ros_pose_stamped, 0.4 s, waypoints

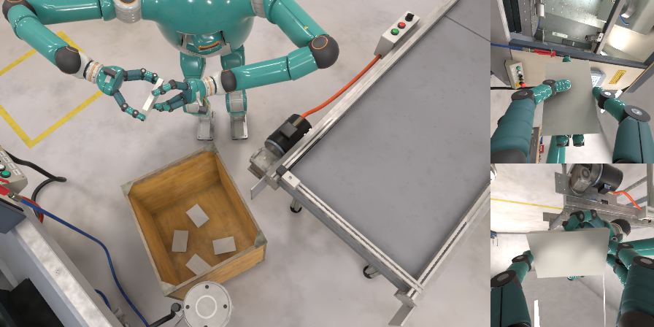R 497 -118 1010, 30 88 -37, -95 32 -1, 106, tips 0 -66 146, 12 57 147, -12 57 147. L 506 -97 1009, 45 -86 25, 0 28 96, 49, tips 0 38 145, 12 -11 141, -12 -47 147. Camera 1094 176 1861, -41 -2 -91, 1 100 -3
right_pose: {position: {x: 0.4973, y: -0.1182, z: 1.0097}, orientation: {x: -0.484, y: 0.670, z: 0.326, w: 0.459}}
right_gripper: {position: 0.1062}
right_thumb: {thumb_x: 0.0000, thumb_y: -0.0659, thumb_z: 0.1464}
right_index: {index_x: 0.0115, index_y: 0.0575, index_z: 0.1469}
right_middle: {middle_x: -0.0115, middle_y: 0.0574, middle_z: 0.1469}
left_pose: {position: {x: 0.5060, y: -0.0971, z: 1.0088}, orientation: {x: 0.583, y: 0.183, z: 0.140, w: 0.779}}
left_gripper: {position: 0.0495}
left_thumb: {thumb_x: 0.0000, thumb_y: 0.0380, thumb_z: 0.1451}
left_index: {index_x: 0.0115, index_y: -0.0105, index_z: 0.1412}
left_middle: {middle_x: -0.0115, middle_y: -0.0466, middle_z: 0.1467}

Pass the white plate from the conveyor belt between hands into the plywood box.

right_pose: {position: {x: 0.4967, y: -0.1175, z: 1.0102}, orientation: {x: -0.484, y: 0.670, z: 0.326, w: 0.458}}
right_gripper: {position: 0.0888}
right_thumb: {thumb_x: 0.0000, thumb_y: -0.0314, thumb_z: 0.1463}
right_index: {index_x: 0.0115, index_y: 0.0311, index_z: 0.1469}
right_middle: {middle_x: -0.0115, middle_y: 0.0321, middle_z: 0.1469}
left_pose: {position: {x: 0.5058, y: -0.0969, z: 1.0095}, orientation: {x: 0.583, y: 0.184, z: 0.140, w: 0.779}}
left_gripper: {position: 0.0506}
left_thumb: {thumb_x: 0.0000, thumb_y: 0.0395, thumb_z: 0.1451}
left_index: {index_x: 0.0115, index_y: -0.0120, index_z: 0.1412}
left_middle: {middle_x: -0.0115, middle_y: -0.0482, middle_z: 0.1467}
